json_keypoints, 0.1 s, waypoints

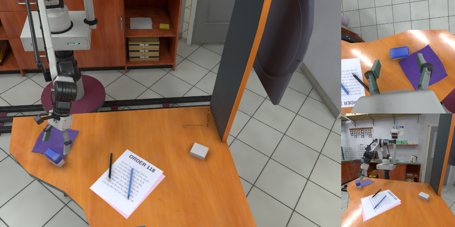R 950 91 863, 32 -28 -91, -65 -76 0, 100. Base. Camera 1714 372 1862, -66 16 -73, 15 99 7
{"arm": {"points": [911.7, 124.7, 971.3, 989.1, 136.6, 862.4, 910.7, 45.7, 862.9]}, "base": [0.0, 0.0, 0.000]}

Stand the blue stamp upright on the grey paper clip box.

{"arm": {"points": [914.8, 118.1, 961.3, 992.5, 131.0, 852.6, 914.7, 39.6, 852.4]}}
